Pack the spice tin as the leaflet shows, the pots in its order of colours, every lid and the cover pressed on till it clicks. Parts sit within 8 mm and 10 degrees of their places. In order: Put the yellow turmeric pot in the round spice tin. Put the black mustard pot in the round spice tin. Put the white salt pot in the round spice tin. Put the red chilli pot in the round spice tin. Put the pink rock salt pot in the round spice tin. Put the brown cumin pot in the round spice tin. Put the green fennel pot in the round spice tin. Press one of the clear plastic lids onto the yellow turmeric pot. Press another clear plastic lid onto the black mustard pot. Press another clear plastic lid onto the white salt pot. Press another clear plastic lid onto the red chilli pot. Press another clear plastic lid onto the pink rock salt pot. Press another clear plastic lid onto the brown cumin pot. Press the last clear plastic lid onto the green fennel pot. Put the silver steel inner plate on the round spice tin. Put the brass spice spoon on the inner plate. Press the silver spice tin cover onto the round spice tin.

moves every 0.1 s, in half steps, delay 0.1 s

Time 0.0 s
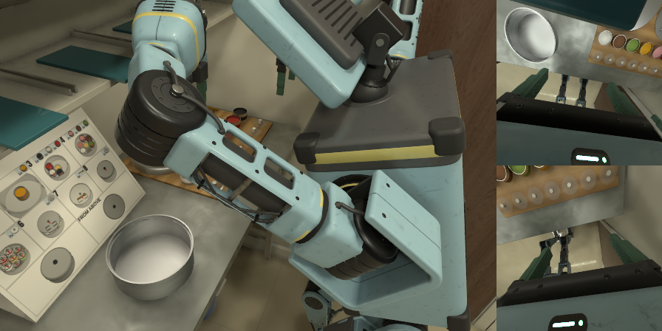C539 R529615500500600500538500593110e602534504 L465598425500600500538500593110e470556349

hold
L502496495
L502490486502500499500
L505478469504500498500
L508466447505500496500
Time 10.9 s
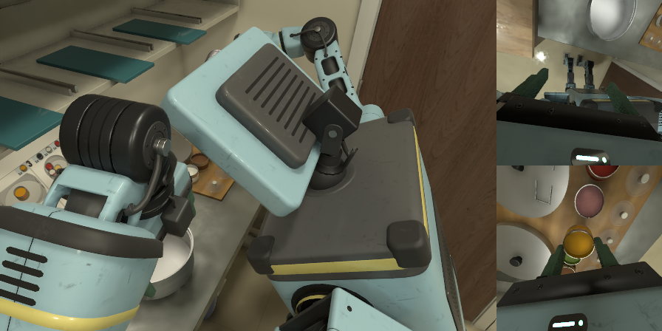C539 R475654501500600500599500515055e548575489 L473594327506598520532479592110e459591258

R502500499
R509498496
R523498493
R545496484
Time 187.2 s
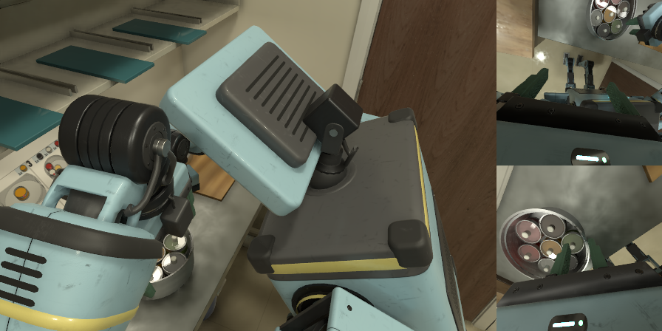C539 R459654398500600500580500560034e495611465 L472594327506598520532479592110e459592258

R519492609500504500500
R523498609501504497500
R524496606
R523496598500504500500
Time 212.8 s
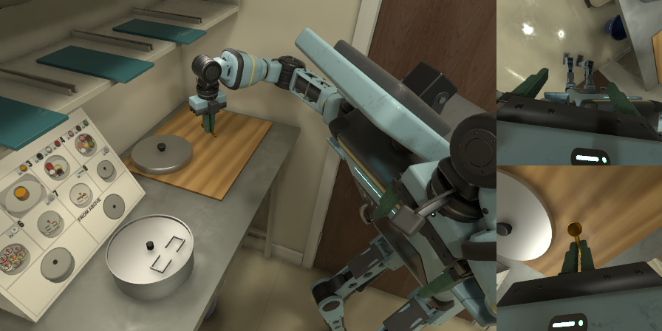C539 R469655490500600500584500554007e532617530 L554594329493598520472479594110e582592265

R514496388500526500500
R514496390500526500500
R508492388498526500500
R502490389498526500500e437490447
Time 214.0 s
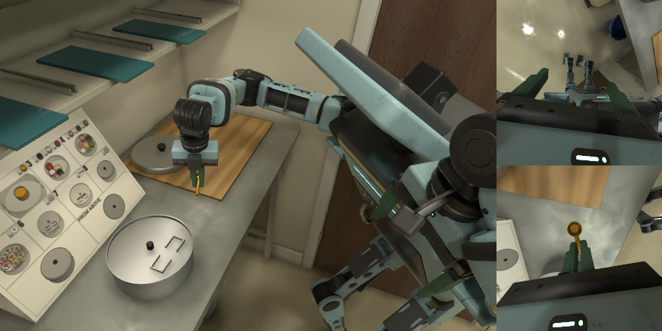C539 R467653421500600500600500500007e499613493 L553594329493598520472479594110e582591265

R483502423500518502500
R491504456500510502500
R494500474498506501500
R494498476498506500500
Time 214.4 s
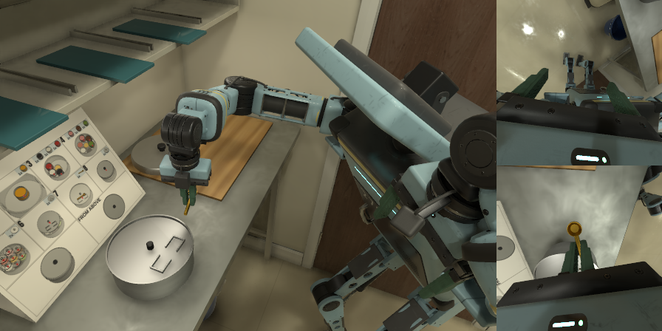C539 R464653407500600500599500489007e493612477 L554594328493598520472479594110e582591265

R495500472500506500500
R495500470500506500500e496488474
R498500467500504500500e501450473 Le500502500
R496500468500506500500e510410470
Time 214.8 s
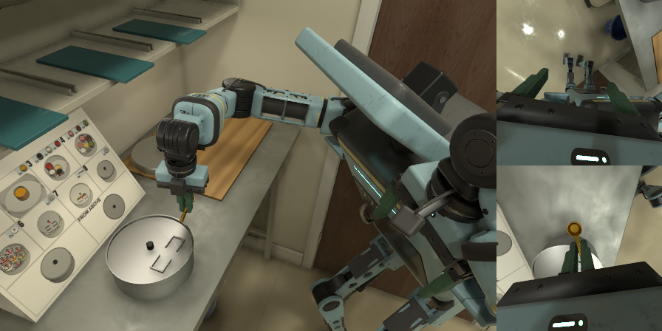C539 R463653401500600500599500484007e492611472 L553594328493598520472479594110e582591265

R486498449500514500500e517392440
R480500425500520500500e522402400
R475500411500522502500e523434386
R476502415500520502500e520472391
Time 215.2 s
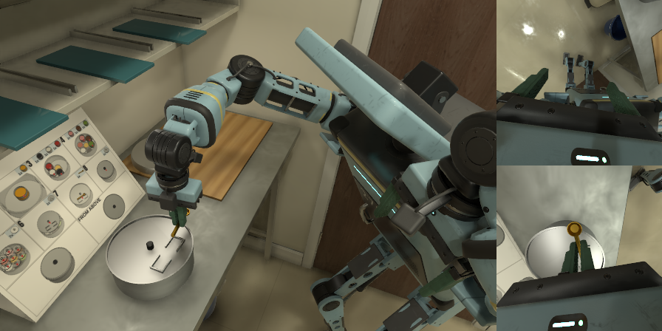C539 R460653388501600501596499474007e495591458 L554594329493598520472479594110e582591265

R481506431500516502500e517494411
R488514451500512502500e513502435
R492518473500508502500e506506462
R497518489e500508484
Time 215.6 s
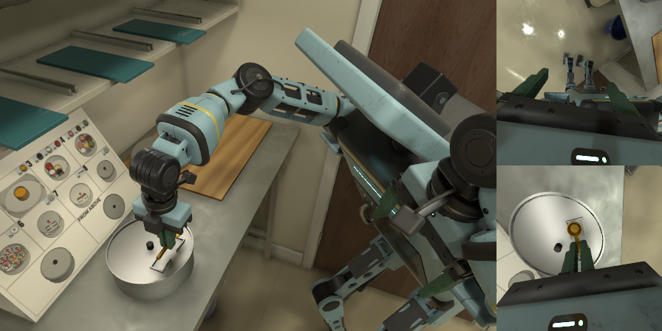C539 R456655375500600500593501463007e499588439 L554594329493598520472479594110e582591265

R499514498e499506498
Re499502498
R500502502
R500500500
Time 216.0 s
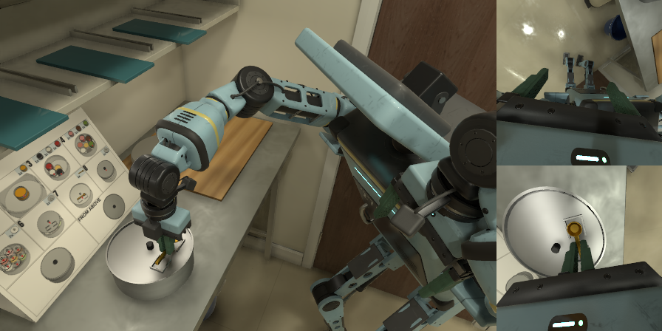C539 R456657374499600500593501462007e499589437 L554594329493598520472479594110e582591265

hold
hold
R500502500
R500506500
R500510500
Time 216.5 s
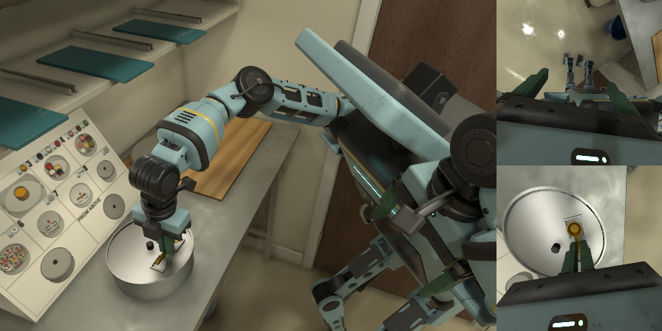C539 R456658374499600500593501462007e499590436 L554594329493598520472479594110e582591265

R500512500
R500512500
R500512500
R500510500
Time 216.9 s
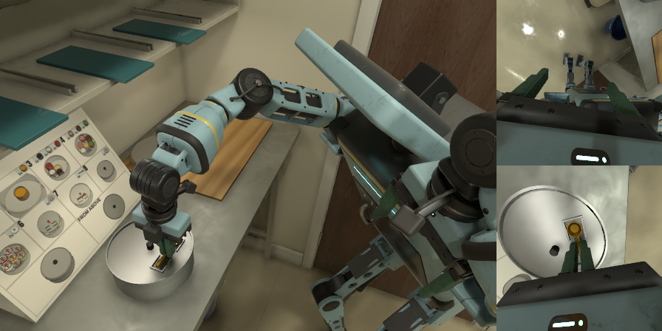C539 R456660374499600500593501462007e499591436 L554594329493598520472479594110e582591265

hold
hold
R500502500500500498500
hold
R500502500500500500514
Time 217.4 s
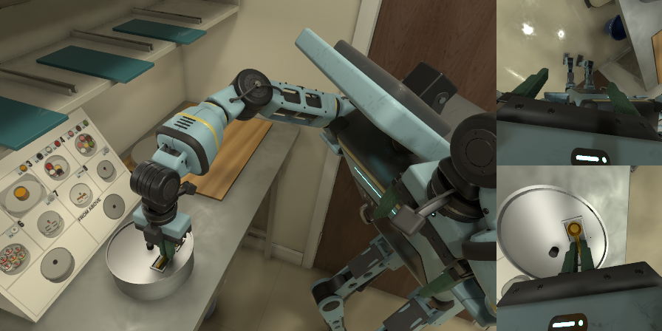C539 R456661374500600500593500462007e498591436 L554594329493598520472479594110e582591265

R500502500500500500509
hold
hold
hold
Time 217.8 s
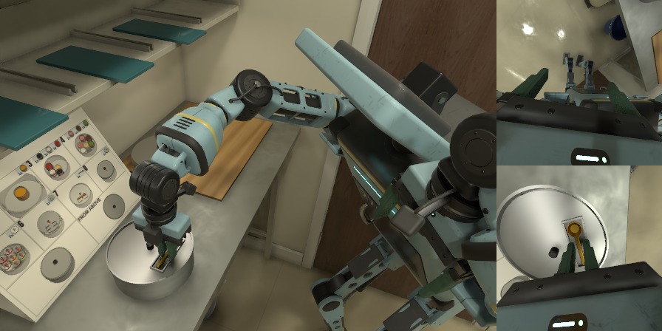C539 R456661374500600500593500462016e498591436 L554594329493598520472479594110e582592265

hold
R500490500
R501478502500500500529
R502470517500496500500
R505470536500490500500e503468536
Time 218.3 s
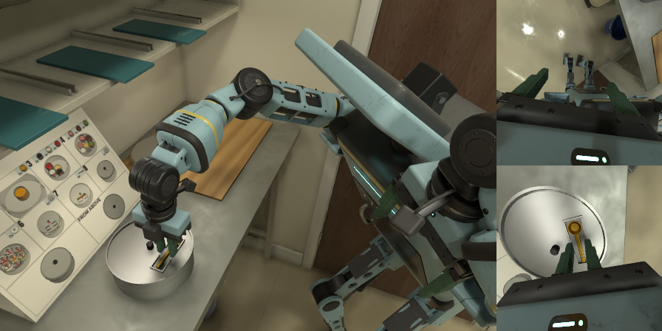C539 R456658374500600500593500463028e499590437 L554594328493598520472479594110e582592265

R511474563500486500500
R515484585500482500500
R518492600500480500500
R519496604500478500500
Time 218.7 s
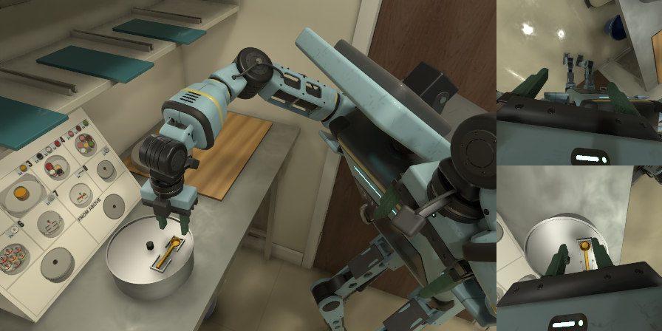C539 R459654389500600500596500473045e499584450 L554594328493598520472479594110e582591265

R518498606500476498500e507500609
R516498605500476498500e506522613
R509500608500478498500e511530610
R503502608500478500500e516536605
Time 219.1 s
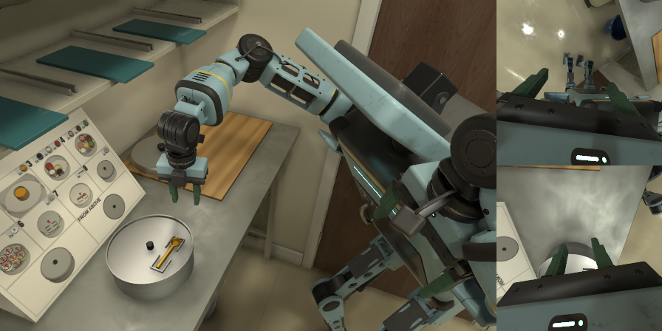C539 R462653415500600500600500492045e501585480 L554594329493598520472479594110e582591265

R501502608500476500500e522538599
R497502609502476499500
R487502608502476499500e530536578
R474500607500474500500e528540569
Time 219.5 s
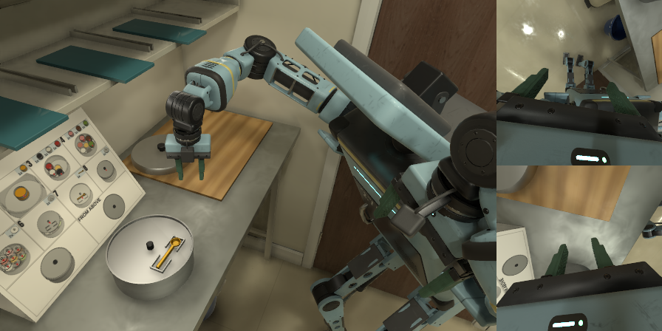C539 R462653435500600500600500508045e505591496 L554594329493598520472479594110e582591265

R465502603500474500500
R456504598502474499500
R447506592502474499500
R439504585500474500500
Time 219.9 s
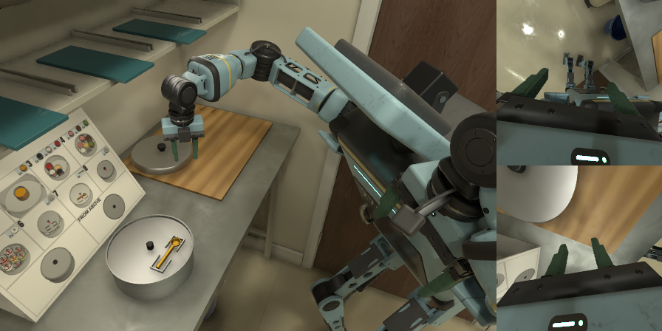C539 R454654457500600500596500527045e510598508 L554594329493598520472479594110e582591265

R433504582500474500500e497508497
R431506581502476500500e489506487
R433508574501480502500e484508481
R442512566500482502500e481508479
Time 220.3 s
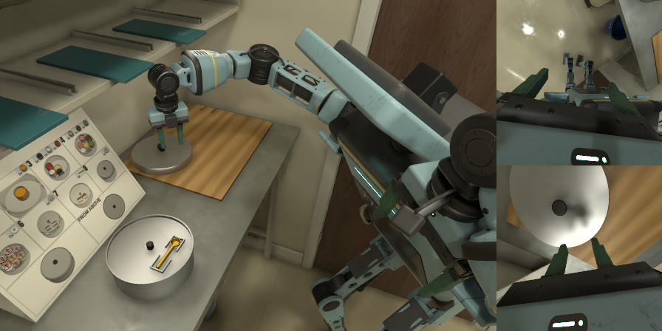C539 R438655476500600500589500546045e509601507 L554594329493598520472479594110e582591265

R454518552502484500500
R466522537502486500500
R479524519
R490518508
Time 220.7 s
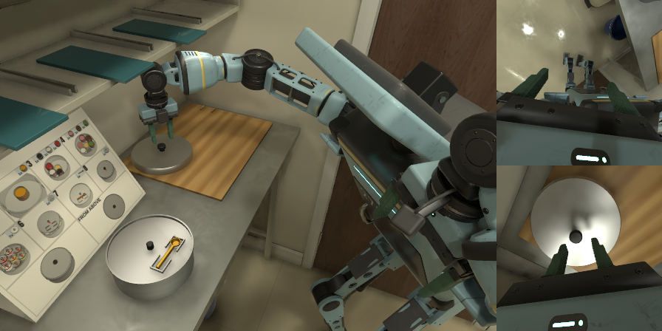C539 R430660485501600500584499554045e505604503 L553594329493598520472479594110e582591265

R496508501500498502500
hold
hold
hold
hold
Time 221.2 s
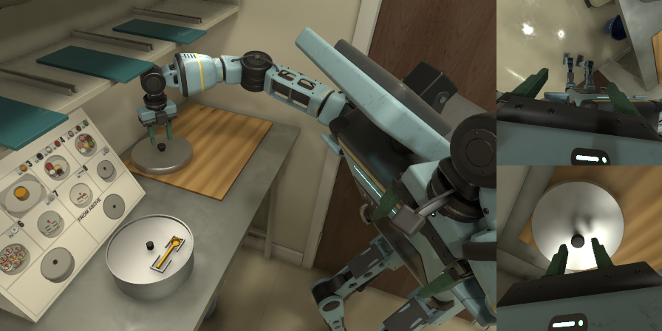C539 R430661485500600500584500555045e505604502 L554594329493598520472479594110e582591265

R499508498
R497514495
R497524495
R499528498
R500526500
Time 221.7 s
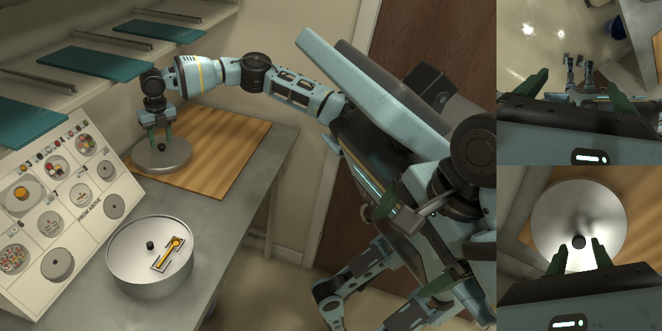C539 R429664484500600500584500555045e504606502 L554594329493598520472479594110e582591265

R500518502
hold
hold
R500500500500500500472
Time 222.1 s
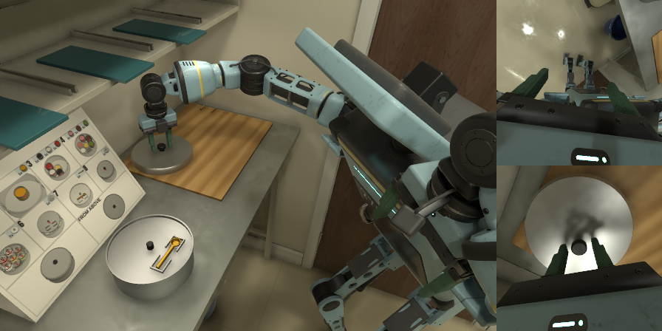C539 R429668485500600500584500555045e504607502 L554594329493598520472479594110e582591265

hold
hold
R498500500
hold
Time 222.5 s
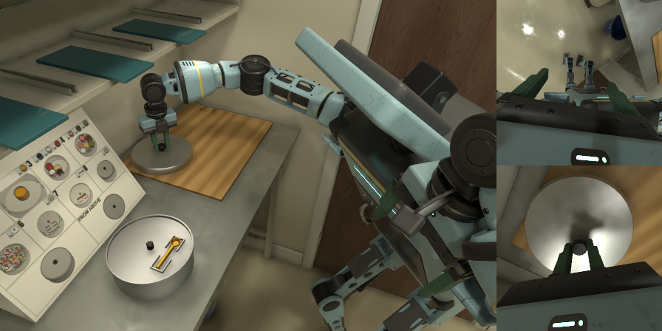C539 R429668485500600500584500555027e504607502 L554594329493598520472479594110e582591265

hold
hold
R500494498
R500484498
R500468500
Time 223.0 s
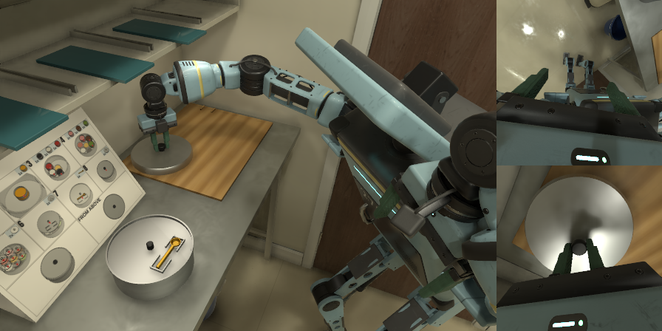C539 R429667485500600500584500555027e504607502 L554594329493598520472479594110e582591265

R500458500
R500456500
R500462500
R500472498e503484497
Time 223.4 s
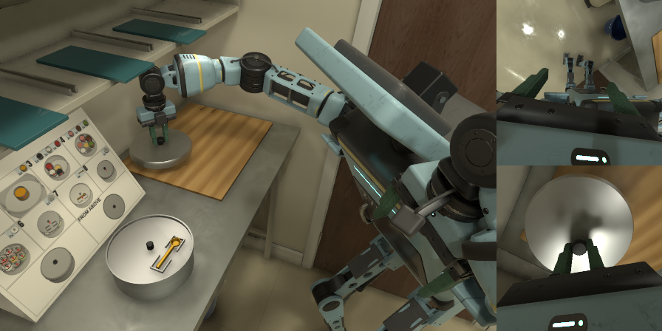C539 R429660485500600500584500555027e504605502 L554594329493598520472479594110e582591265

R500482498e501486496
hold
hold
R502500500
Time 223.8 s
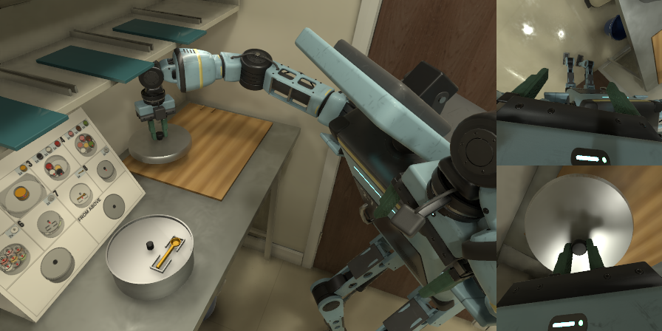C539 R429656484500600500584500555027e505602501 L554594329493598520472479594110e582591265

hold
hold
R508496492
R519494482
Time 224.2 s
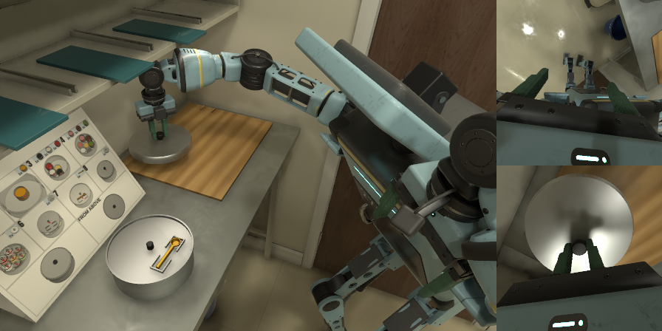C539 R429656484500600500584500555027e505602501 L554594329493598520472479594110e582591265

R538490464
R553486448
R565482432
R574480422e521486522
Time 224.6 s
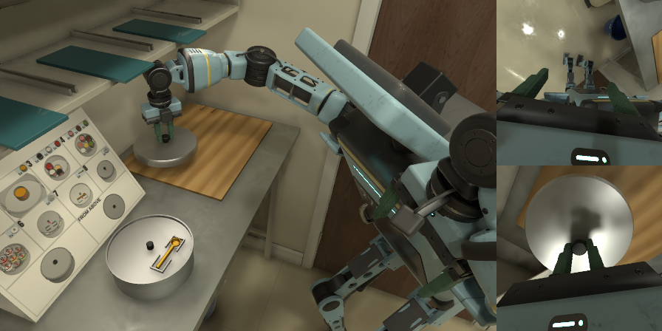C539 R437654477500600500584500555027e508601506 L553594329493598520472479594110e582591265

R577482419e515480512
R573486416
R567486410
R558484401
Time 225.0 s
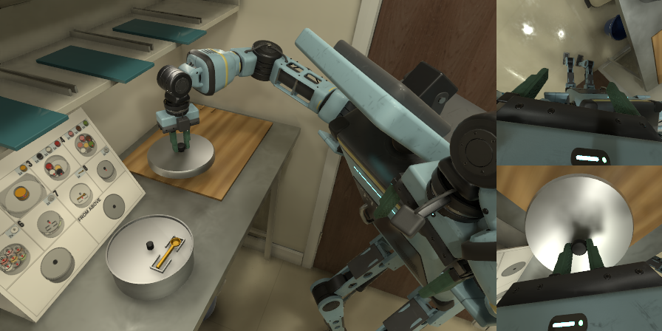C539 R454651458499600500584500554027e511598509 L554594329493598520472479594110e582591265

R545484396e476476457
R534488393e471470443
R522490390e467472429
R510492389e463478418
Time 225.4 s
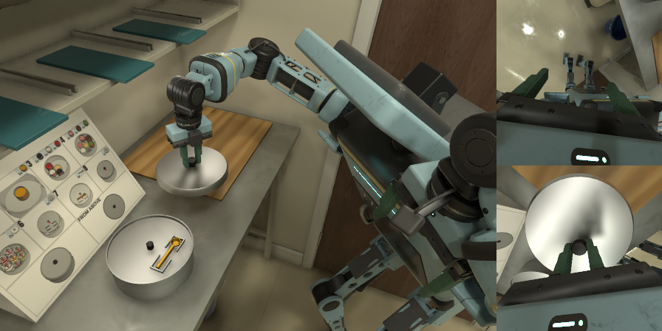C539 R462648439500600500584500554027e507594501 L554594329493598520472479594110e582591265

R496496387e464482408
R485498389
R479500397
R474500409
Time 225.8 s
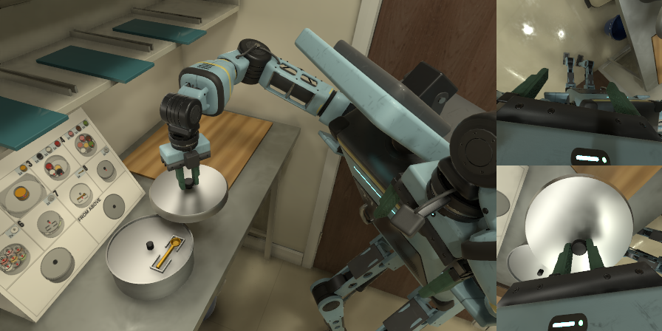C539 R462647415500600500584500554027e500590482 L554594329493598520472479594110e582592265

R473500427
R478498443
R485498463
R491498479
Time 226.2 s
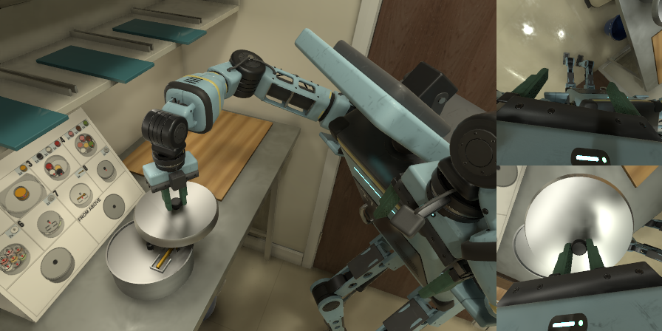C539 R457647398500600500584500555027e496591465 L553594328493598520472479594110e582591265

R494500492
hold
hold
hold
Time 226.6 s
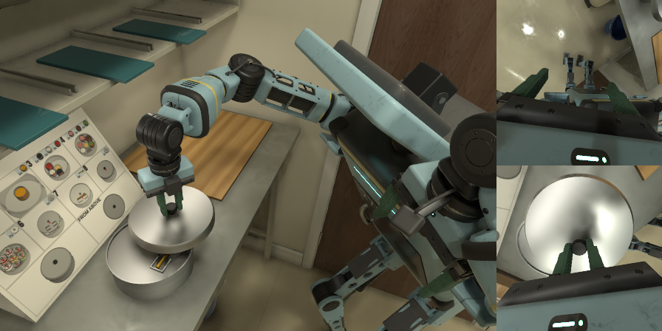C539 R456647395500600500584500555027e495592461 L554594329493598520472479594110e582591265

hold
R496498493
R490498483
R480500466e499502454
R469500453e501504432
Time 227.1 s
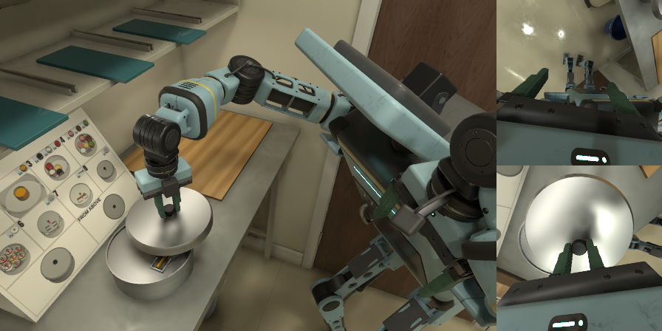C539 R454647393500600500584500555027e495592459 L554594329493598520472479594110e582592265

R465502445
R466504446
R475506454
R481510468
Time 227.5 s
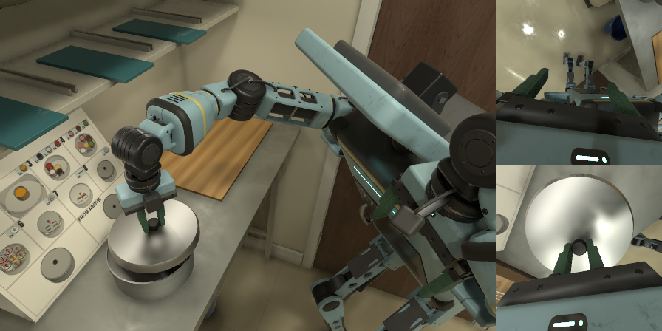C539 R447648382501600500584500555027e496595443 L553594328493598520472479594110e582591265

R488512484
R495514497
hold
hold
